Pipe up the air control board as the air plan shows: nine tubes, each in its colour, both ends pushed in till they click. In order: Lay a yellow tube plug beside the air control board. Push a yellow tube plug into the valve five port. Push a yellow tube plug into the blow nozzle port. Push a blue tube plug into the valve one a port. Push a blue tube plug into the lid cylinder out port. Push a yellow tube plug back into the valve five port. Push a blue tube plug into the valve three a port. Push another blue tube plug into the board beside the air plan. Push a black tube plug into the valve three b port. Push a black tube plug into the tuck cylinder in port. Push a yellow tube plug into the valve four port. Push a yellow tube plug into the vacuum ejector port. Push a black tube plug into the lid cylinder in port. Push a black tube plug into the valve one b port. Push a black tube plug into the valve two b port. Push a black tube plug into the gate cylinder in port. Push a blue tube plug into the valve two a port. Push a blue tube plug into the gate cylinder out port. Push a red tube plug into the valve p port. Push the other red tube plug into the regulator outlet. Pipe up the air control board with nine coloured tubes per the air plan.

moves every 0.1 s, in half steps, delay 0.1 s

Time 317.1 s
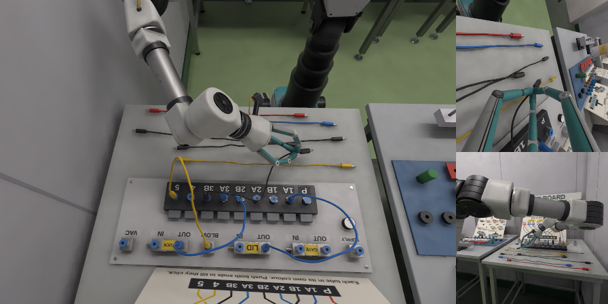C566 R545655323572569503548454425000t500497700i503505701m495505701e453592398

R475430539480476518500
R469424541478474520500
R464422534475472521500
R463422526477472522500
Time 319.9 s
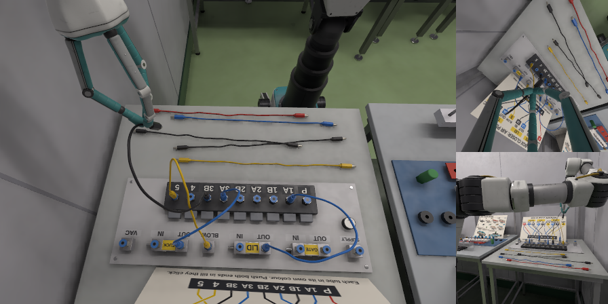C566 R465589304514594469594497534000t500497700i503505701m495505701e451571401

R472500426484486514500i486488493m516489493
R478508413486488513500i487489493m515490493
R483516403489490511500
R486524398489490511500
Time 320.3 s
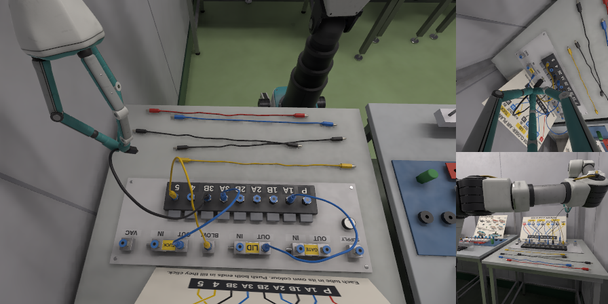C566 R458589289510592461590509543000t500497700i503505701m495505701e454571392

R487532402489490509500t500515494i484488492m517488492
R490538412489490509500t500517493i482486490m520487490
R494546431491492507500t500518492i480485489m522485489
R498554447t500520491i478484487m524484487
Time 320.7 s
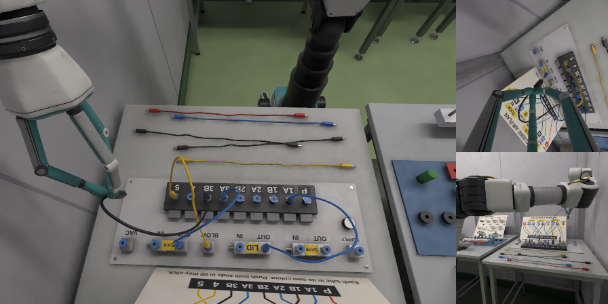C566 R456594274508590457587514548000t500497700i502505701m495505701e458571384

R500568462496498504500t500514494i485488492m517488492
R501584470t500512495i487489493m515490493
R505596478
R508600485
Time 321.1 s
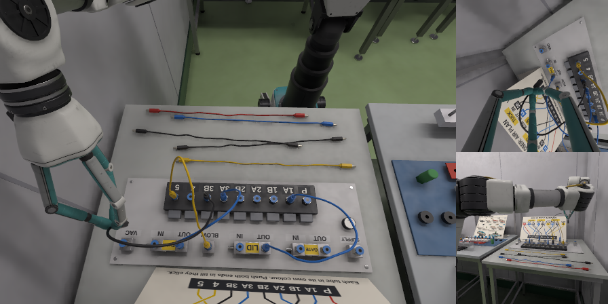C566 R456605266507589456585517549000t500497700i502505700m495505701e459575381

R513598491
R517594496
R516586498
R512576501
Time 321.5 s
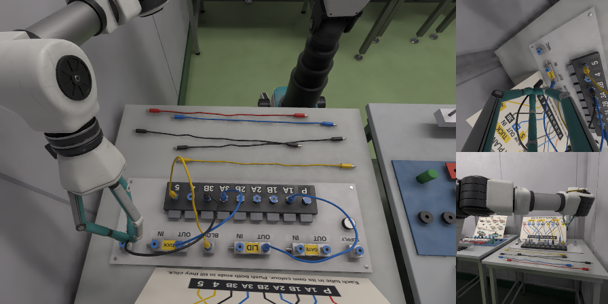C566 R457622263507589455585518549000t500497700i502505700m495505701e459581383

R508560503
R506544503
R504524502
hold
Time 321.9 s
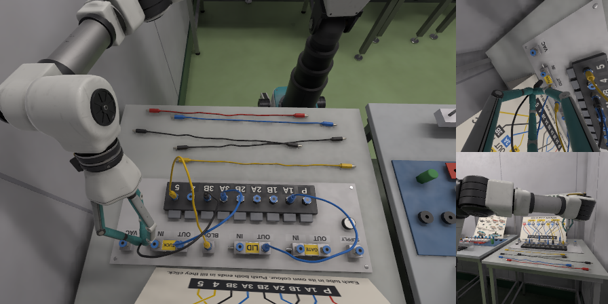C566 R458634263507589455585518549000t500497700i502505700m495505701e458585385

hold
hold
hold
hold
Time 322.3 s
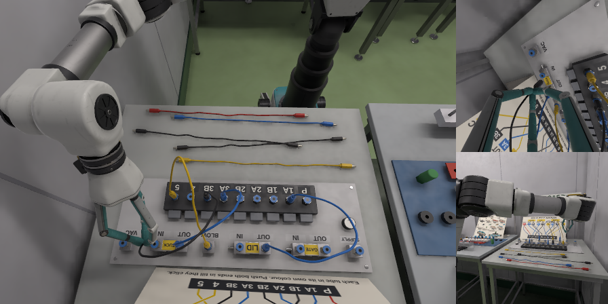C566 R458636263507589455585518549000t500497700i502505700m495505701e458586385

R504498502
R504502504494500501500
R503508506486500502500
R501512510481500504500
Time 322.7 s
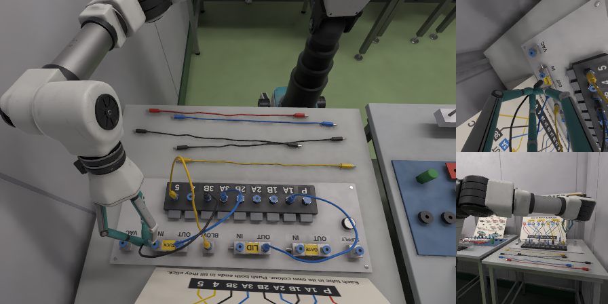C566 R458636263507589455585518549000t500497700i502505700m495505701e458586385

R501512512479500504500
R503512512479500504500
R503514510477498503500
R503512510477498503500
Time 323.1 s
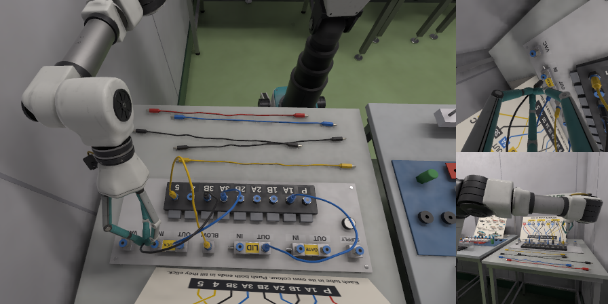C566 R458638264505583444585526546000t500497700i502505700m495505701e453587396

R501508508484498502500
hold
hold
R504498502
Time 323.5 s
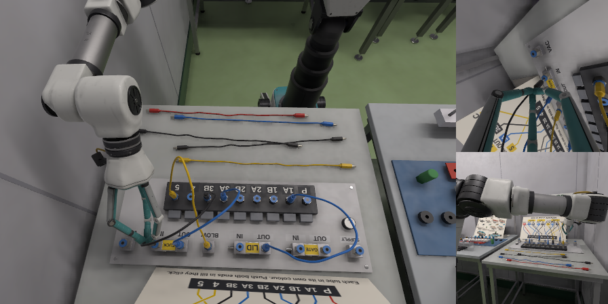C566 R458640264504578437584531544000t500497700i502505700m495505701e452587400

hold
hold
hold
hold
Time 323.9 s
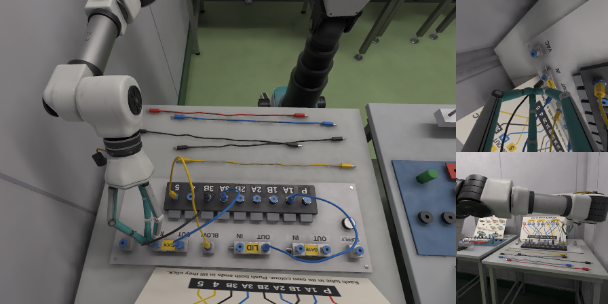C566 R458640264505577437584531544000t500497700i502505700m495505701e451587400

hold
hold
R502498504496500502500
R501500506492500503500
R501500506492500503500
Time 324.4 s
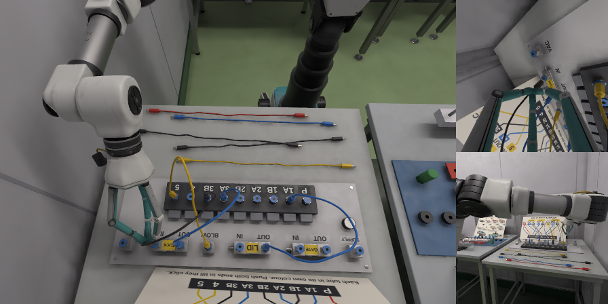C566 R458640264504577437584531544000t500497700i502505700m495505701e451587400

hold
R504496502
hold
hold
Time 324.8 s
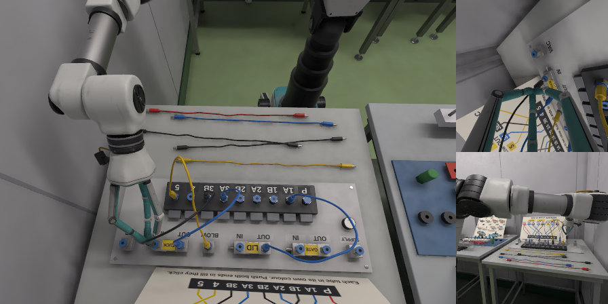C566 R458640264504575434584534543000t500497700i502505700m495505701e451586402

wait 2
R504498502
hold
R504500502
R504502502
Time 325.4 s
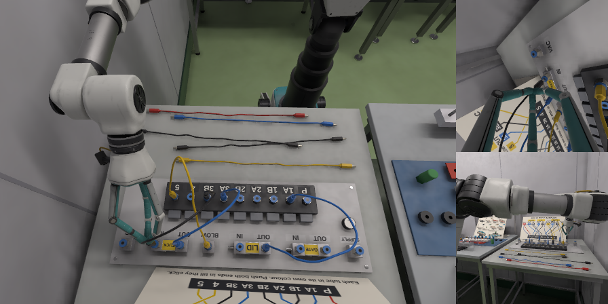C566 R458640265504575434584534543000t500497700i502505700m495505701e451586403

R504502502
R504502502
R504502502
R504502502
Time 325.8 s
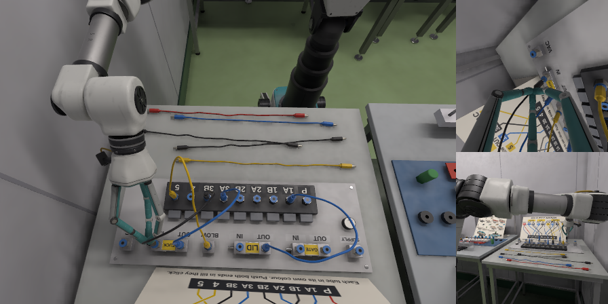C566 R458641265504575434584534543000t500497700i502505700m495505701e451586403

R502502502
R502504502
R502504502
R504506502t500514495i486489493m516489493
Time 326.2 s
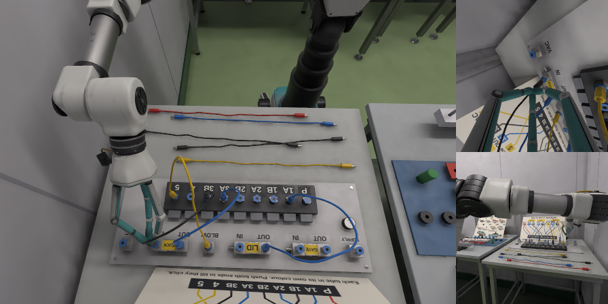C566 R458642265504575434584534543000t500497700i502505700m495504701e451587403

R504506502t500516494i484487492m519488491
R504506502t500518493i481486490m521487490
R502496502t500520492i479485489m523485488
Rt500521492i478484488m524485488
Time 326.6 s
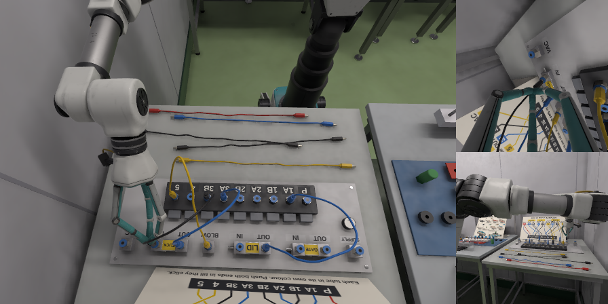C566 R458643265504575434584534543000t500497700i502505700m495504701e451587403

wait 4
Rt500517493i482486490m520487490
R504498500t500516494i484487491m519487491
R504500500i483486491
R504502500
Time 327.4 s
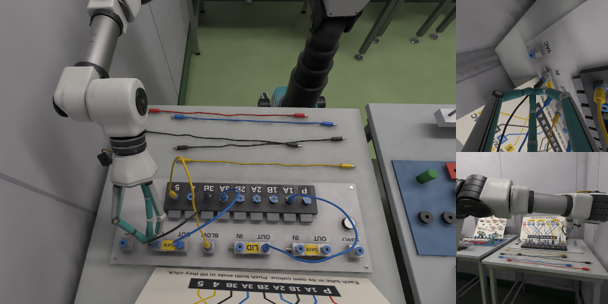C566 R458642265504575434584534543000t500497700i502505700m495505701e451587402

R502504502
hold
R502506502t500519492i480484489m523485488
R502506502t500522490i476482486m526483486
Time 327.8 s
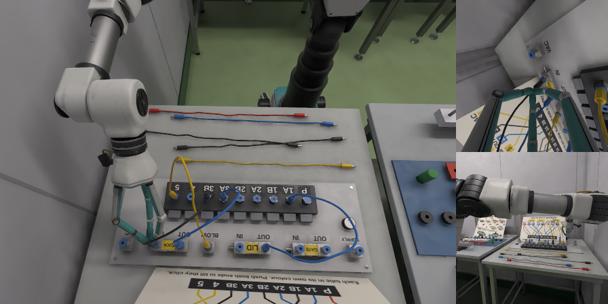C566 R458643264504575434584534543000t500497700i502505700m495505701e451587402

R504508502t500524489i473481484m529481484
R504510504t500527487i470479482m533480481
R504510504t500529486i467477480m535478479
R502510504t500531485i466476478m537477478
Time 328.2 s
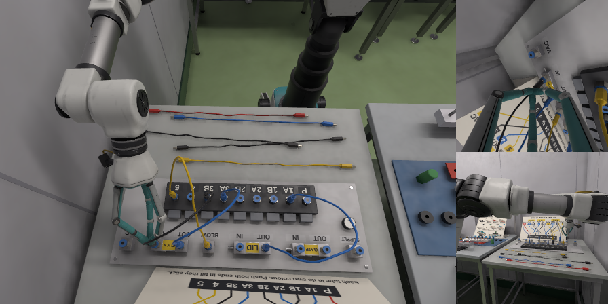C566 R458643264504574433584534543000t500498700i501505700m495504701e451587403

R502512504
hold
R502514504
R502514504
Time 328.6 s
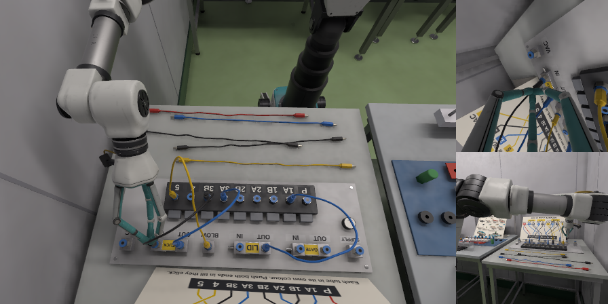C566 R458644265504574433584534543000t500498700i501505700m495504701e451587403

R502516502
R502516502
R502518502
R502518504
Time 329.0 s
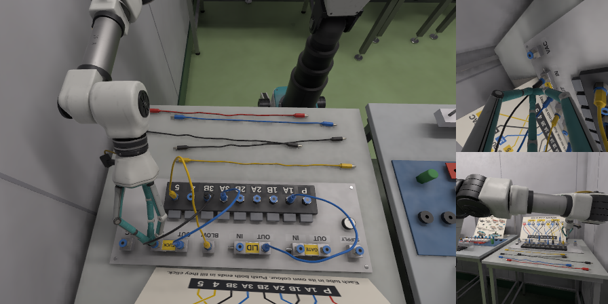C566 R458644265504574433584534543000t500497700i501505700m495504701e451587403

R502520504
hold
R500498500500500500500
R500494500502500500500
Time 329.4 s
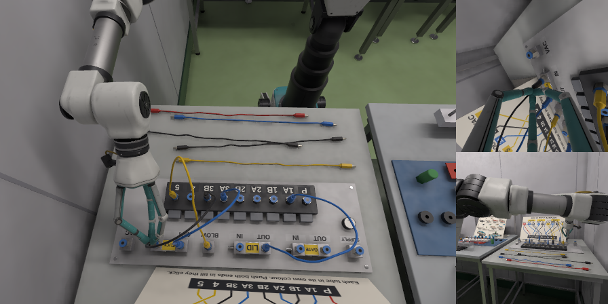C566 R458645265504574433584535543000t500497700i500505700m495504701e451587403

R500494502t500530485i468477479m536477478
Ri467476479m537477478
hold
hold
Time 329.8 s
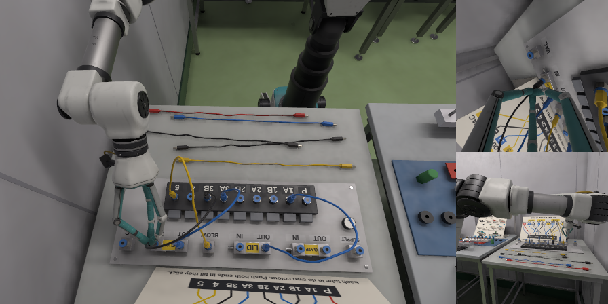C566 R458644264504574433584534543000t500497700i500505700m495504701e451587403

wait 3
R502504502
R502506502
R502508502
R502508504
R502510504
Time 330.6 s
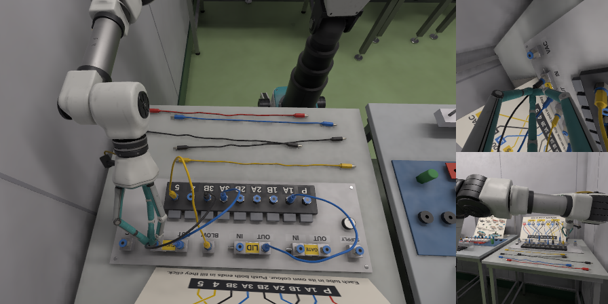C566 R458645264504574433584534543000t500497700i500505700m495504701e451587403

R502510504
R502512502t500531485
R502512504
R500514504
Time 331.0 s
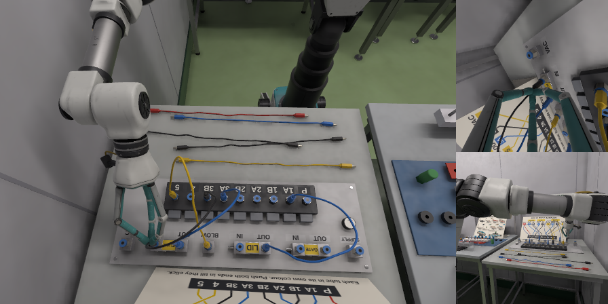C566 R458645264504574433584534543000t500497700i500505700m495504701e451587403

R500514504
R500514504
R500514504t500529486i469477480m535478479
R499514506t500528487i471478482m533479481
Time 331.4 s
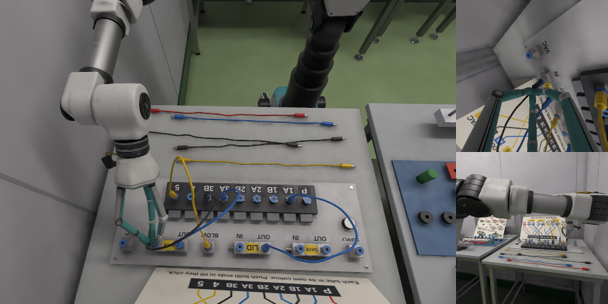C566 R458645264504574433584535542000t500497700i500505700m495504701e451588403

Rt500529486i470478481m535479480
Rt500530486i469477480m536478479
Rt500531485i468476479m537477478
hold
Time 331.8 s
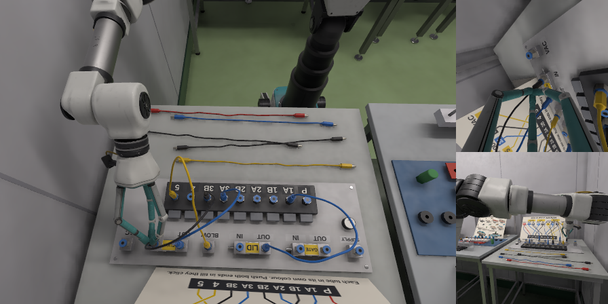C566 R458645265504574432584535542000t500497700i500505700m495504701e451588403

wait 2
R502512504
R502510504
R502506504
R502504502
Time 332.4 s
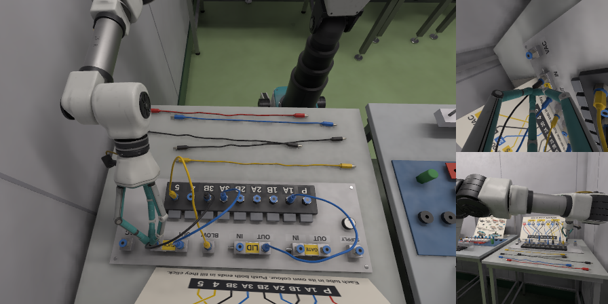C566 R458645265504574432584535542000t500497700i500505700m495504701e451587403

R502502502
R502500502
R502498502
R502496502
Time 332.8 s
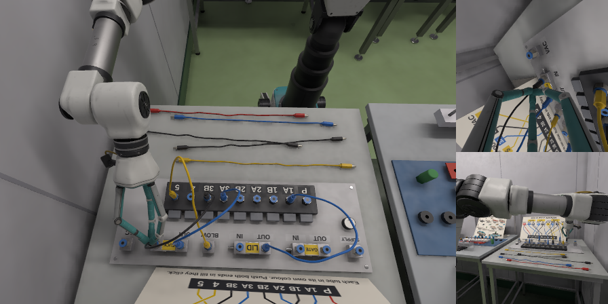C566 R458645265504574433584534543000t500497700i500505700m495504701e451587403

R502494502
R502492502
R502490502
R502488502t500527488i472479483m532480482
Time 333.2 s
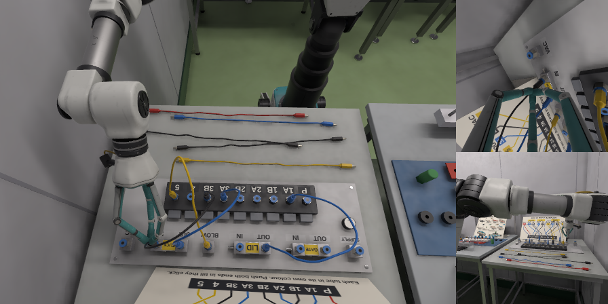C566 R458644265504574433584534543000t500497700i500505700m495504701e451587403

Rt500519492i482484490m522485489
Rt500516494i485486492m519487491
Rt500519492i482484490m523485489
Rt500522490i478482487m526483486
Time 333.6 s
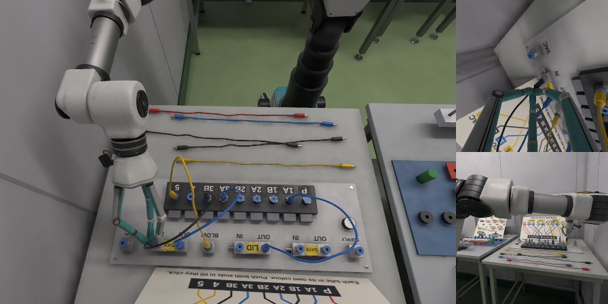C566 R458644265504575434584534543000t500497700i500505700m495505701e451587403

R504496502t500526488i473479484m531480483
Rt500527487i472479482m532479481
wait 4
Ri473479483m532480482
R502496504t500518491i481484488m523485487
R502498504t500498497i501495496m504496495
R501500506t500484499i516504499m489505498
R503498508t500481501i520507501m486507500
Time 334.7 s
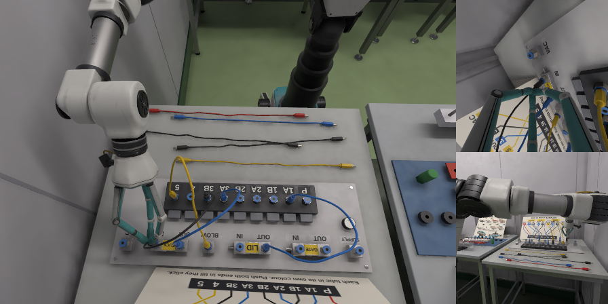C566 R458644265504575434584534543000t500494698i502504698m494504699e451587403

R503496512t500484501i515507502m485508501
R503494512t500495500m494503501
R502490514
R502488514t500502500m501499500
